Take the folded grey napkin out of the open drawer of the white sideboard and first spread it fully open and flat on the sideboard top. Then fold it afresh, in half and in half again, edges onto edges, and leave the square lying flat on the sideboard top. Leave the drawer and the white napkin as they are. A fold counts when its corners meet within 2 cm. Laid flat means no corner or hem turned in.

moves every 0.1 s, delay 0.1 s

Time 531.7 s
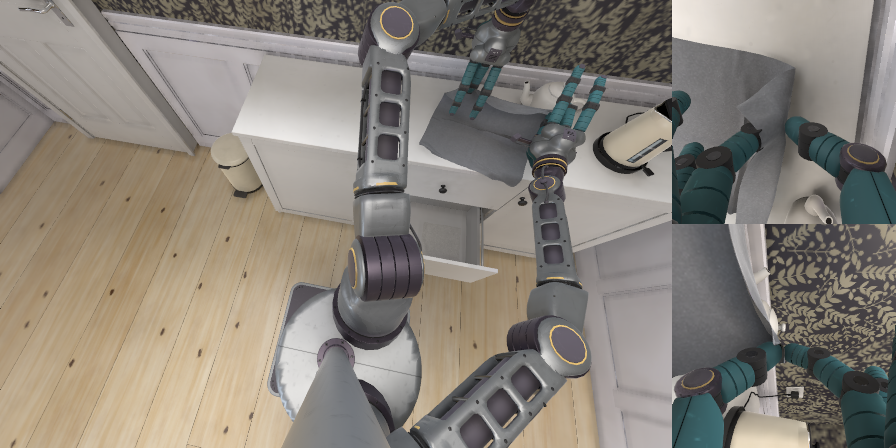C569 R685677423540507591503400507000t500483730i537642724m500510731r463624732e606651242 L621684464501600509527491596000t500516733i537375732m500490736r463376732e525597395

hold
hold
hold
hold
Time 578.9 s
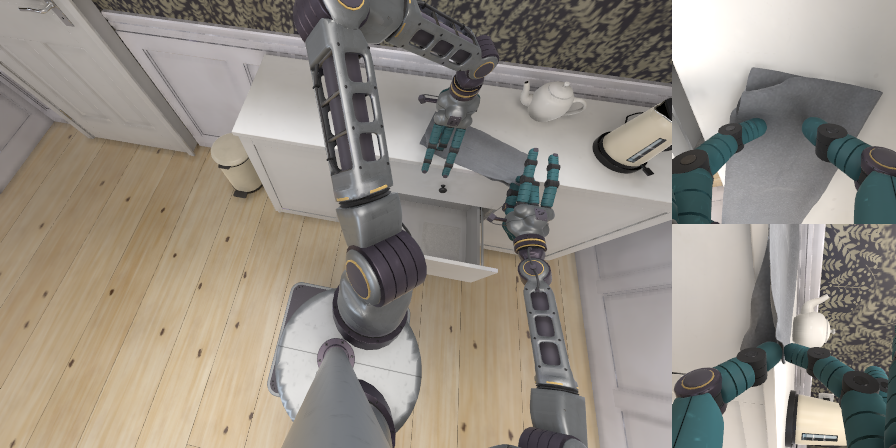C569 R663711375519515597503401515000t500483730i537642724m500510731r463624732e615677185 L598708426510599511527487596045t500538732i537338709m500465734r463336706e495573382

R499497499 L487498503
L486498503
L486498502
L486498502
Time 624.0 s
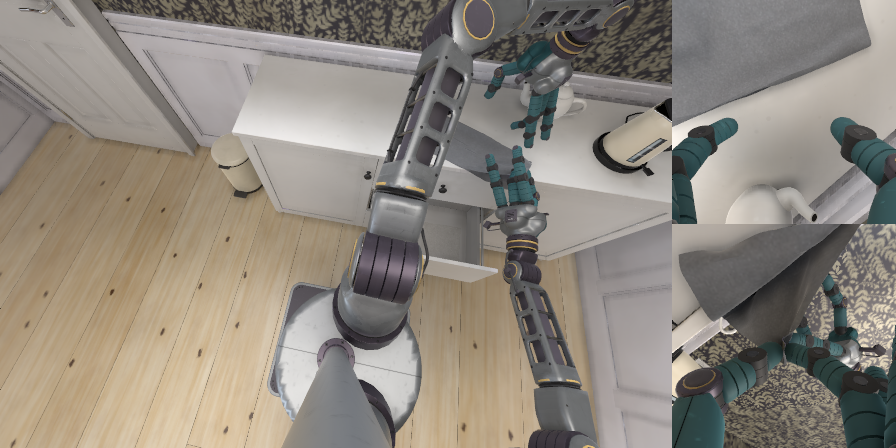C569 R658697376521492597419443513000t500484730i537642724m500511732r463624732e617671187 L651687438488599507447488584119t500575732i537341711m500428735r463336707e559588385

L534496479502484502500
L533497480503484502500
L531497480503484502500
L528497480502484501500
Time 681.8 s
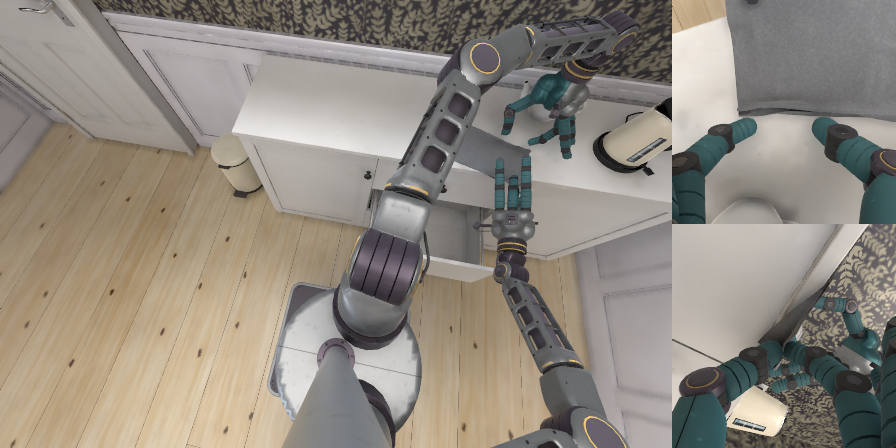C569 R662716377526499596448416514000t500483732i537634729m500510736r463630730e619661198 L671703422493599491411498546070t500551732i537339710m500452735r463336706e573609387

Ri500508495
hold
hold
hold
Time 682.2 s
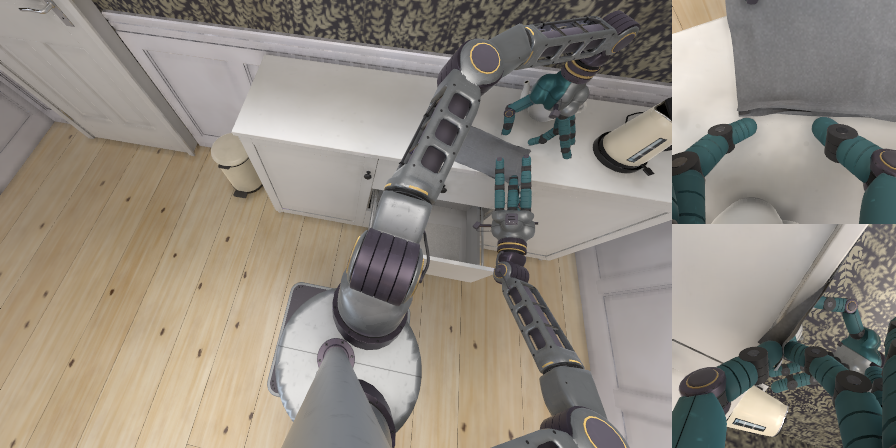C569 R662716377526499596448416514000t500483732i537637727m500510736r463625732e619661198 L671703422493599491411498546070t500551732i537339710m500452735r463336706e573609387

hold
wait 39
L490501506500501499500t500505500m500494500
L483505512499501498500t500507500m500492500
L486507511
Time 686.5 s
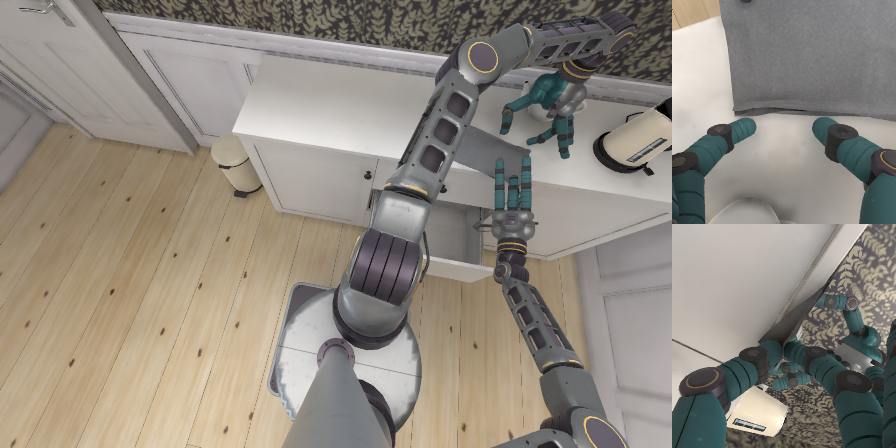C568 R662716377526499596448416514000t500483732i537638727m500510736r463625732e618661199 L668704424493599491412498547074t500553732i537339710m500450735r463336706e572609387

R498497503 L495508505
R499497502 L501507499
L499506498
L497503496
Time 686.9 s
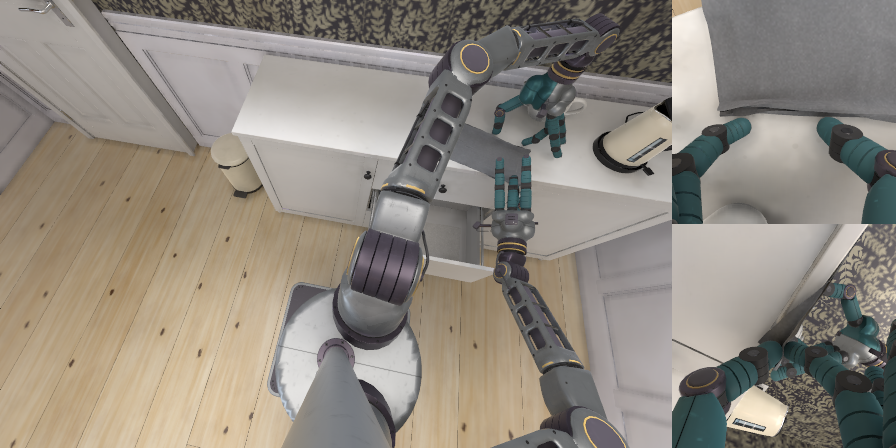C569 R662716377526499597448416513000t500483732i537638727m500510736r463625732e619661198 L666708426494599489412500547084t500557732i537339710m500445735r463336706e569612389

L496501495
L496499494
L496499495
R498497503 L497499496
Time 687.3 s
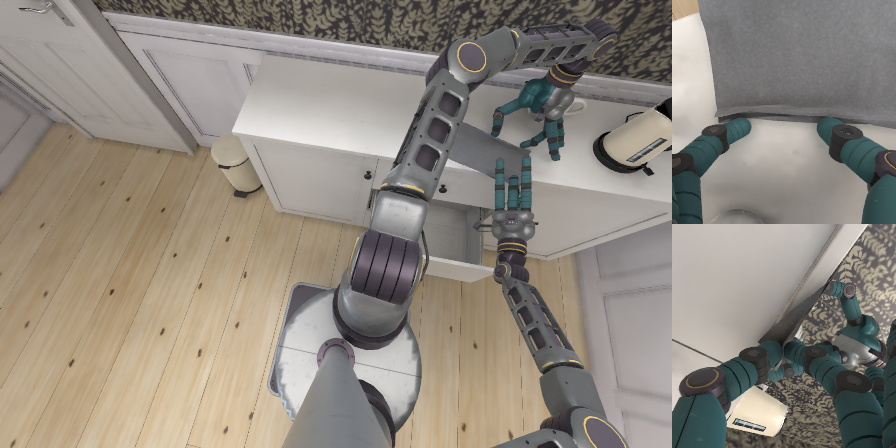C569 R662716377526499597448416513000t500483732i537638727m500510736r463625732e619661198 L665709424494599490412500547084t500557732i537339710m500445735r463336706e567611390

L498499497
L498498498
hold
hold
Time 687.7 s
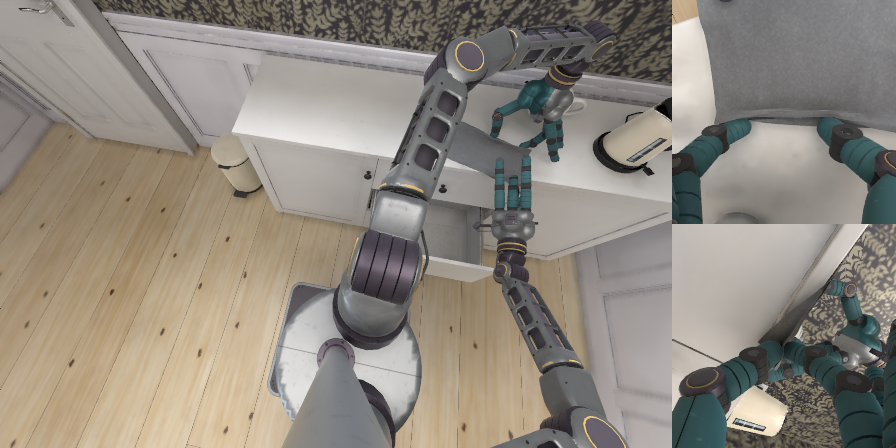C569 R662716377526499596448416514000t500483732i537638727m500510736r463625732e619661198 L665709424494599490412500547084t500557732i537339710m500445735r463336706e566611390

hold
hold
L499498499
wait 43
L499498499500502500500
L499498498500504500500
L498498497500504500500
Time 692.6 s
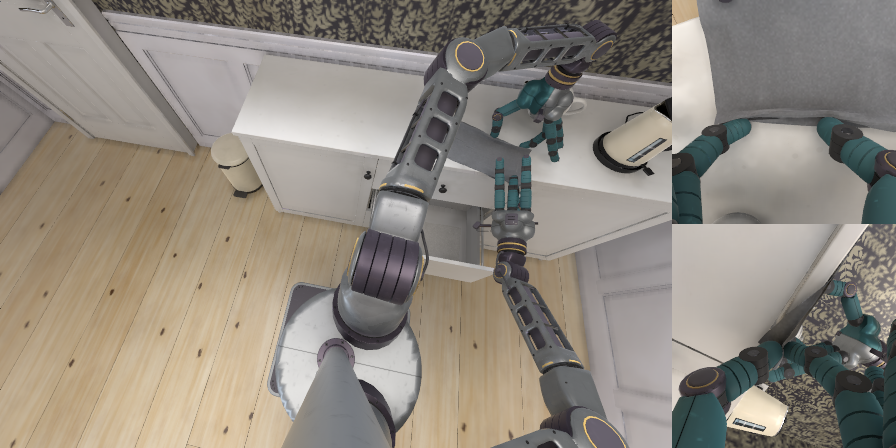C569 R662716377526499596448416514000t500483732i537638727m500510736r463625732e619661198 L665709424494599490412500548084t500557732i537339710m500445735r463336706e566611390

L497498497
L497499498
L498499498
L499499498
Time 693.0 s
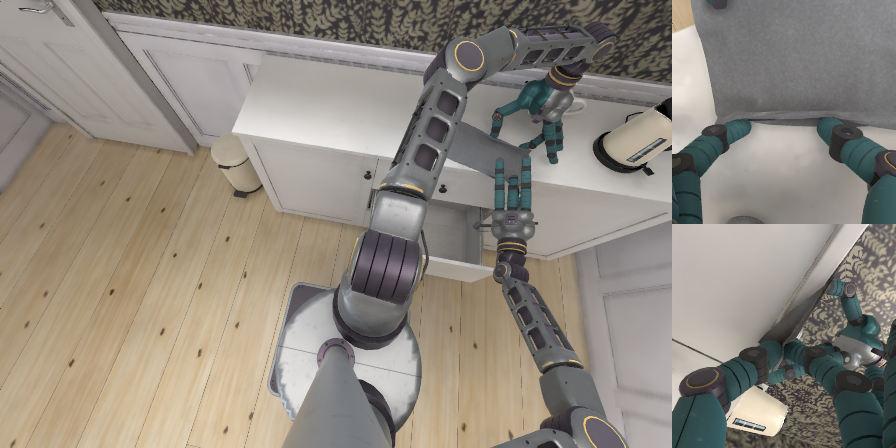C569 R662716377526499596448416514000t500483732i537638727m500510736r463625732e619661198 L665710423494599490414500551084t500557732i537339710m500445735r463336706e566611390

L499499499
hold
L499500499
hold
R499498499500500500500 L499498499
hold
Lm500499500
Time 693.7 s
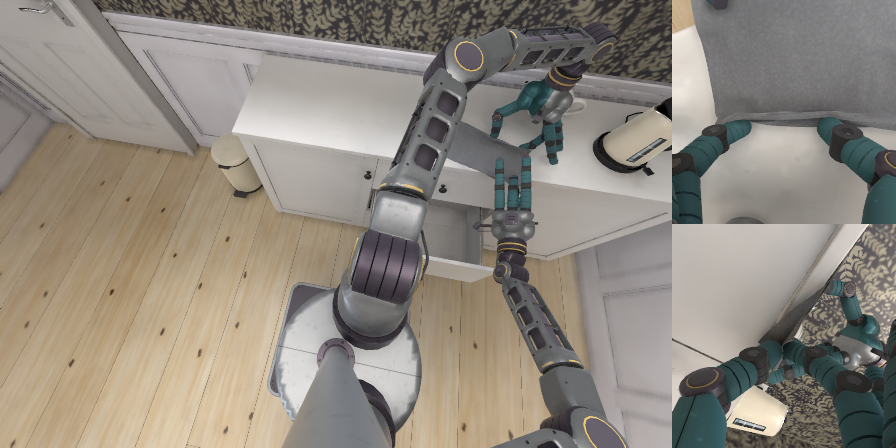C569 R663716377526500596448416514000t500483732i537639727m500510736r463625732e619661198 L665710423494599490414500551084t500558732i537339710m500445735r463336706e566611390

hold
R498498500 L498498499t500501500
Lm500499500
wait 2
L499499499
hold
L499500499
hold
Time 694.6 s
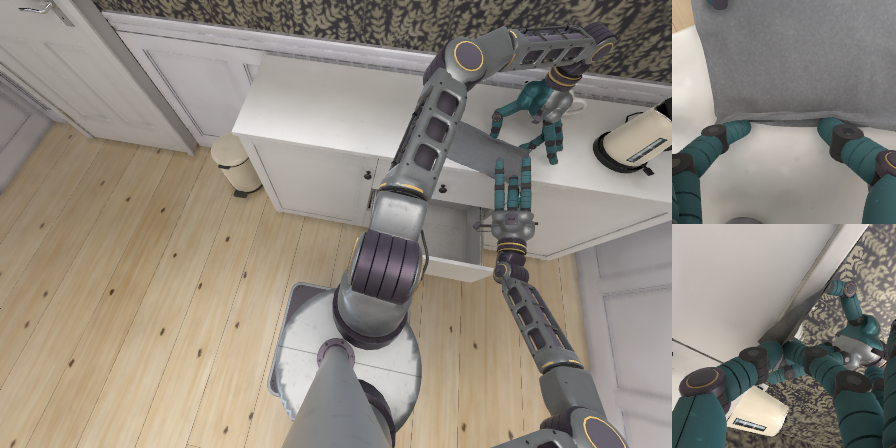C569 R662716377526499596448416514000t500483732i537639727m500510736r463625732e619661198 L665710423494599490414500551085t500558732i537339710m500445734r463336706e566611390

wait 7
Lt500499500m500498501
hold
hold
hold
hold
hold
R499498499
R500498498
R499495496
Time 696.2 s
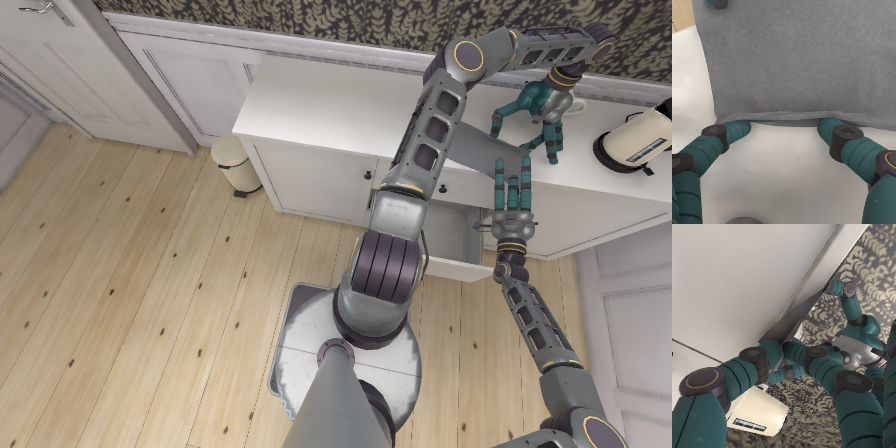C569 R662716377526499596448416514000t500483732i537639727m500510736r463625732e619661198 L665710423494599490414500551085t500558732i537339710m500445735r463336706e566611390

R498490495
R497487494
R497487495
R497488495
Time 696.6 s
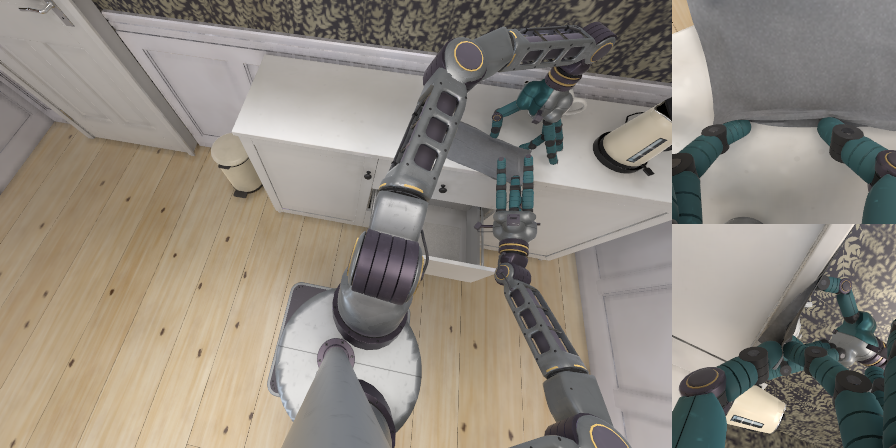C569 R662713375527500596448416514000t500483732i537639727m500510736r463625732e619659196 L665710423494599490414500551085t500558732i537339710m500445735r463336706e566611390

R498489496
R498492497
R498494498
hold
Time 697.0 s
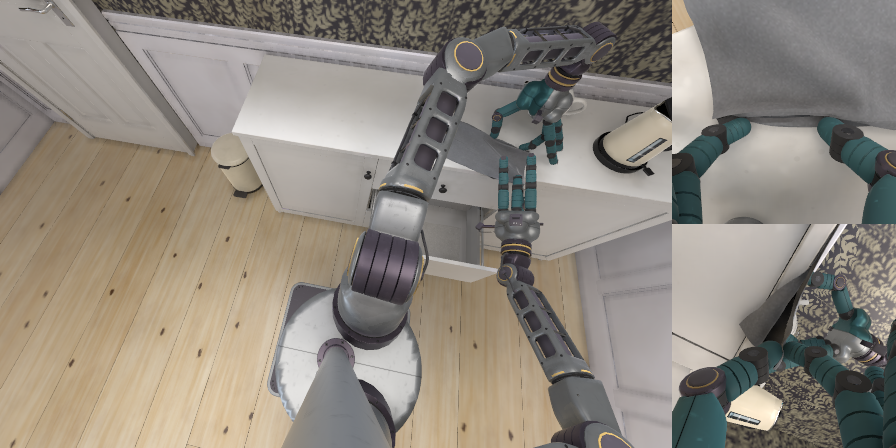C569 R661709374527500596448416514000t500483732i537639727m500510736r463625732e620657193 L665710423494599490414500551085t500558732i537339710m500445735r463336706e566611390

hold
R499497500
hold
hold
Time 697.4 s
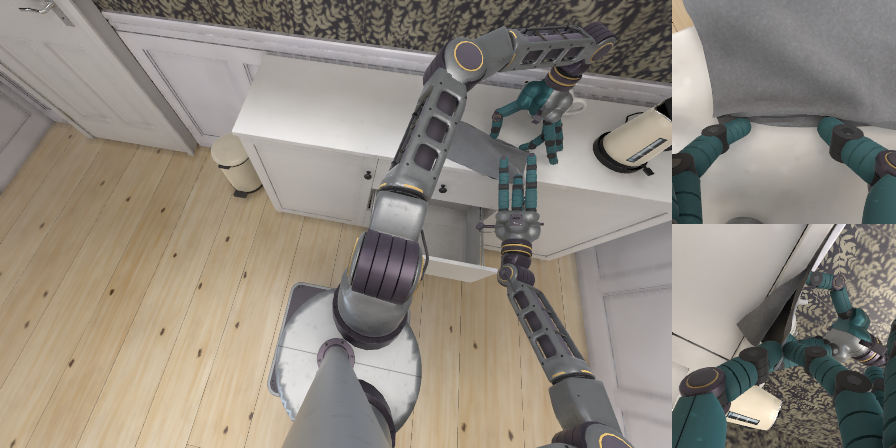C569 R661709374526499596448416514000t500483732i537639727m500510736r463625732e620656193 L665710423494599490414500551085t500558732i537339710m500445735r463336706e566611390

R499498499
hold
hold
hold
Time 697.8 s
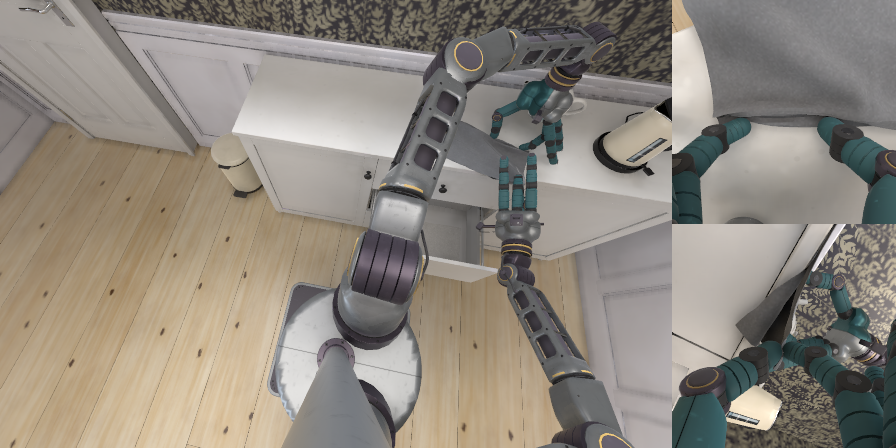C569 R661709374526499596448416514000t500483732i537639727m500510736r463625732e620656193 L665710423494599490414500551085t500558732i537339710m500445735r463336706e566611390

hold
hold
hold
hold
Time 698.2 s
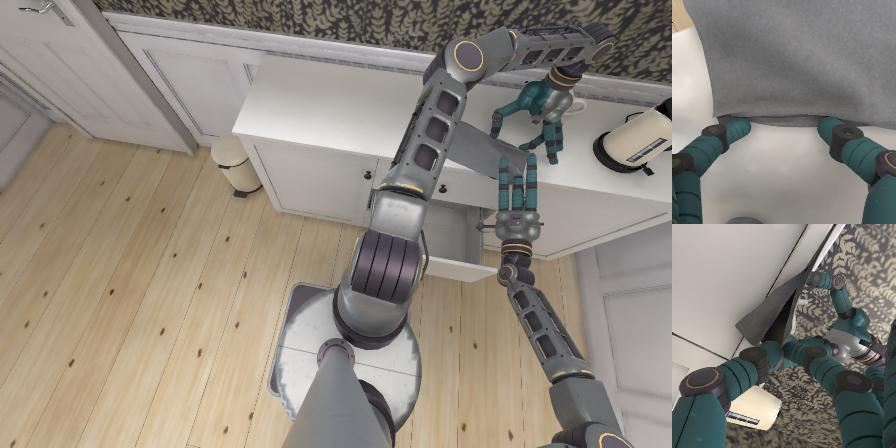C569 R661709374526499596448416514000t500483732i537639727m500510736r463625732e620656193 L665710423494599490414500551085t500558732i537339710m500445735r463336706e566611390

hold
hold
Lm500497500
hold
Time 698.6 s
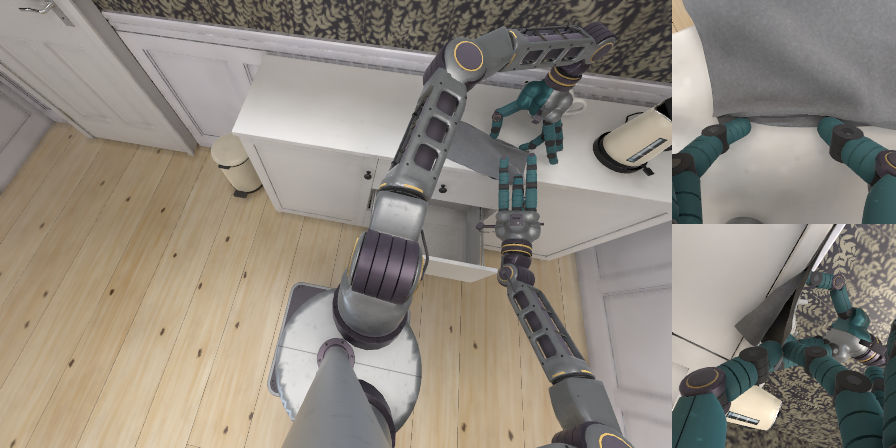C569 R661709374526499596448416514000t500483732i537639727m500510736r463625732e620656193 L665710423494599490414500551085t500558732i537339710m500445735r463336706e566611390

hold
hold
Lm500498501
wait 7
Lt500501500
Lt500501500
hold
hold
hold
Lt500500501
Lt500500501
Lt500500501
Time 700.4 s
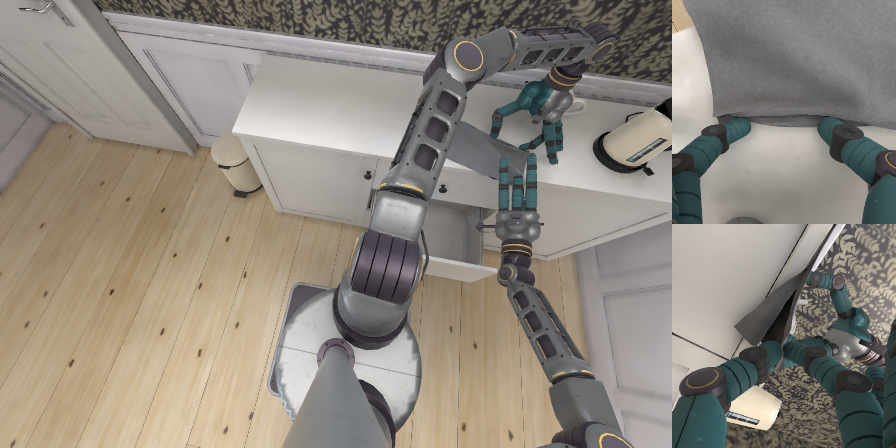C569 R661709374526499596448416514000t500483732i537639727m500510736r463625732e620656193 L665710423494599490414500551085t500558732i537339710m500445735r463336706e566611390

Lt500500499
Lt500500499
hold
hold
Lm500498500
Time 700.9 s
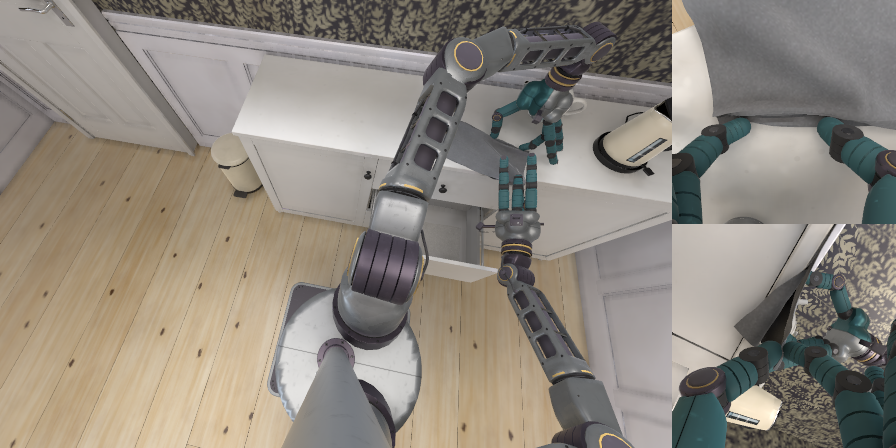C569 R661709374526499596448416514000t500483732i537639726m500510736r463625732e620656193 L665710423494599490414500551085t500558732i537339710m500445735r463336706e566611390

hold
hold
Lt500501501
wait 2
Lm500499501
hold
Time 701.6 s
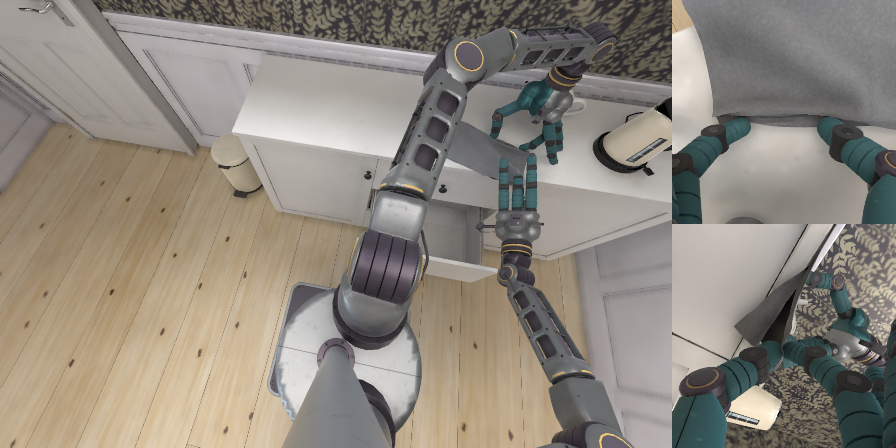C569 R661709374526499596448416514000t500483732i537639726m500510736r463625732e620656193 L665710423494599490414500551085t500558732i537339710m500444734r463336706e566611390

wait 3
L498500499
hold
Lt500501500
hold
hold
Rt500522490
hold
Lm500499500
hold
hold
R499498499 Lt500501499
R499499498 L498501499
R499497495
R498495493
